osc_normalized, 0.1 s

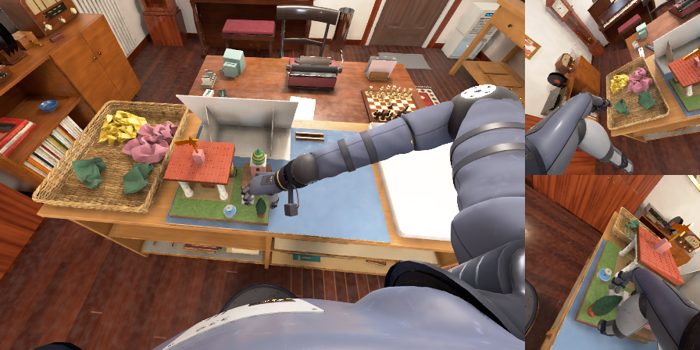R 407 -67 121, -1 3 -100, 42 91 2, 58, tips 15 10 125, 24 84 126, 6 83 125, -10 40 66, -21 39 59. L 398 463 464, 0 0 -100, -100 0 0, 96, tips 15 12 123, 21 -106 124, 4 -106 125, -13 -107 122, -28 -104 102. Base. Head -11 56. Camera 120 -14 715, 55 -11 -83, -20 -98 0

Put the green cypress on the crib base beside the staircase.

[0.000, -0.002, 0.080, 0.000, 0.000, 0.000, -0.21, 0.000, 0.000, 0.000, 0.000, 0.000, 0.000, 0.000, 0.000, 0.000, 0.000, 0.000, 0.000, 0.000, 0.000, 0.000, 0.000, 0.000, 0.000, 0.000, 0.000, 0.000, -1.00, 0.000, 0.000, 0.000, 0.000, 0.000, 0.000, 0.000, 0.000, 0.000, 0.000, 0.000, 0.000, 0.000, 0.000, 0.000, 0.000, 0.000, 0.000, 0.000, 0.000]
